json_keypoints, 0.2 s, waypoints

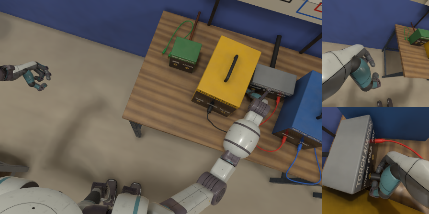R 731 -725 46, 70 33 -63, -14 -81 -57, 19, tips 24 30 133, 25 86 135, 9 53 90. L 540 321 270, -28 -61 -74, -91 -7 40, 13, tips 24 -35 133, 26 -82 135, 9 -55 93. Base. Camera 195 -239 1381, 27 1 -96, 14 -99 3
{"right": {"points": [646.2, -764.7, 121.3, 733.3, -709.7, 56.7, 728.0, -741.2, 34.5], "thumb": [24.0, 30.2, 133.5], "index": [25.1, 86.4, 135.3], "middle": [8.5, 52.8, 89.6]}, "left": {"points": [574.2, 393.2, 359.5, 525.1, 319.4, 276.9, 555.3, 321.7, 263.6], "thumb": [24.4, -34.7, 133.5], "index": [25.9, -81.7, 135.4], "middle": [8.8, -54.6, 93.0]}, "base": [0.0, 0.0, 0.000]}

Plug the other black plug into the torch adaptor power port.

{"right": {"points": [648.5, -764.4, 117.1, 735.8, -709.0, 53.1, 730.6, -740.8, 30.5], "thumb": [24.1, 30.5, 133.4], "index": [24.5, 86.2, 135.3], "middle": [8.5, 55.8, 98.6]}, "left": {"points": [575.5, 392.4, 359.6, 526.4, 318.6, 277.1, 556.5, 320.9, 263.7]}, "base": [0.1, 0.0, 0.000]}
